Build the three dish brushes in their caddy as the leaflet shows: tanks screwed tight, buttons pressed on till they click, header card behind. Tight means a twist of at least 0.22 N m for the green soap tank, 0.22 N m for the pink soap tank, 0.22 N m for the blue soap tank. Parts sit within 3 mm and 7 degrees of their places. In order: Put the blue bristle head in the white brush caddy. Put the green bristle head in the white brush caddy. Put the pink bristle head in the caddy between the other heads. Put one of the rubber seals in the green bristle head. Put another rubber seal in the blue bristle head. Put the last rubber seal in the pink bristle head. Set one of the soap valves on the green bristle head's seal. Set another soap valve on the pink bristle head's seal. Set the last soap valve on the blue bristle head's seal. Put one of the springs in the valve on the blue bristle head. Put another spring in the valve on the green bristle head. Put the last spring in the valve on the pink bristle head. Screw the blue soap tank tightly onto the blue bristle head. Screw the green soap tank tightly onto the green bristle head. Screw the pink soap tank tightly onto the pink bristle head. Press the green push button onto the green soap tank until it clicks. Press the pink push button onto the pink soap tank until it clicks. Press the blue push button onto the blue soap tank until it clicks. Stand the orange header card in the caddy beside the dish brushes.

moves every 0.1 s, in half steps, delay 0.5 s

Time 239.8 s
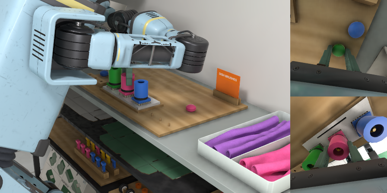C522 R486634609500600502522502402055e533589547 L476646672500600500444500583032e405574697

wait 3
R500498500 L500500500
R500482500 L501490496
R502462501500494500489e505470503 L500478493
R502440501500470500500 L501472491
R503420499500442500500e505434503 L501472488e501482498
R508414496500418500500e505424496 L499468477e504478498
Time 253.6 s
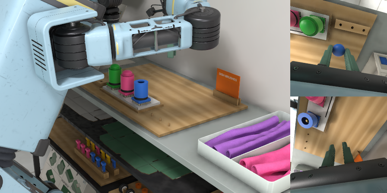C522 R530609607500600501542500591021e539567531 L472619644500600501444500583032e416559693

R593526499 L549502405
R582530498 L547506406
R552536499501498498500 L544514411
R523534501 L538520420
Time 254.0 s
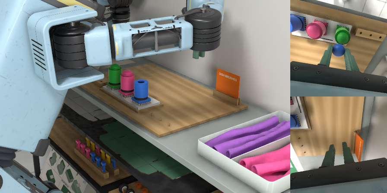C522 R553610606499600501578500562021e539568532 L482616623500600501444499583032e436556681

R508520503 L526526445
R502508501 L513528470
L507518490
hold
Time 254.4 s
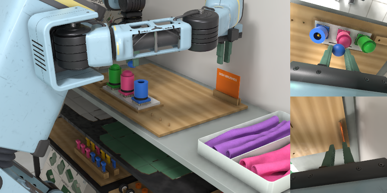C522 R572616605500600501583500556021e538571537 L493617602500600501444499583032e452556664

L500502500
hold
hold
L497504501
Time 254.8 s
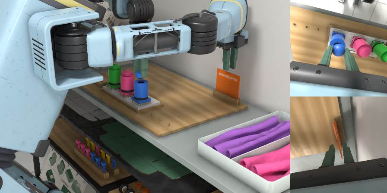C522 R574620605500600501582499557021e538572537 L498622591500600501444499583032e458560657

L497508501e500496500
L498510499
L498508499
L500510500
L500510500
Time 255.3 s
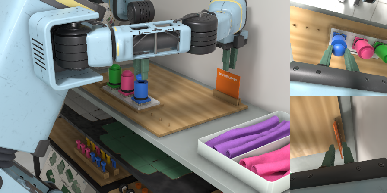C522 R574620605501600501582499557021e538572537 L498623591500600501444500583032e458560657

L500510500
L500512500
L500514500
L500500500
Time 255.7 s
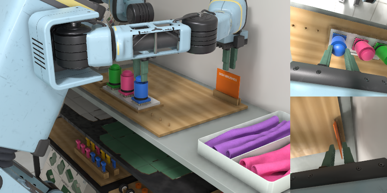C522 R574620605501600501582499557021e538572537 L497625591500600501444500583032e458560657

hold
hold
hold
hold
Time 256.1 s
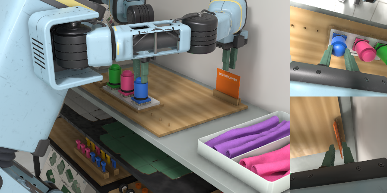C522 R574620605501600501582499557021e538572537 L498626591500600501444499583032e458561656

hold
L498496499
L498494499
L500494500
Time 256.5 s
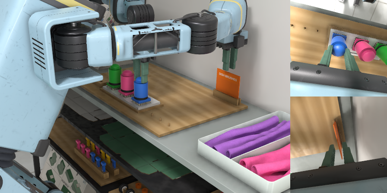C522 R574620605501600501582499557021e538572537 L498625591500600501444499583032e458561657

hold
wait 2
R500510500
R498522499
R499528497499502502500
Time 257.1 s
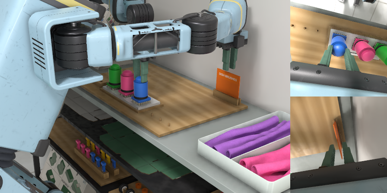C522 R574620605501600501582499557021e538572537 L497625591500600501444500583032e458560657

R501526498499502502489
R500520500500500500500 L500502500
R500514500 L500506500
R500506500
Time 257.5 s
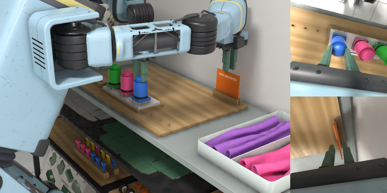C522 R574622605501600501582499557021e538573537 L497625591500600501444500583032e458560657

hold
R500500500500500500490 L500500500500500500516
hold
hold
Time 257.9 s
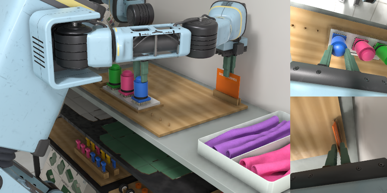C522 R574626605500600501582499557010e538575537 L497625591500600501444500583032e458561657

hold
R500496500 L500496500
R500484500 L499476502
R497470501 L496456509500500500512
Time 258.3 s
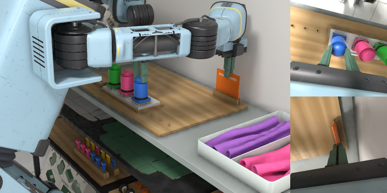C522 R574627605500600501582499557002e538575537 L497625591500600501444500583048e458561657

R489466502 L484448537
R478468504 L470450569
R463468504496500502500 L462462588e438476572
R451470508 L458478593
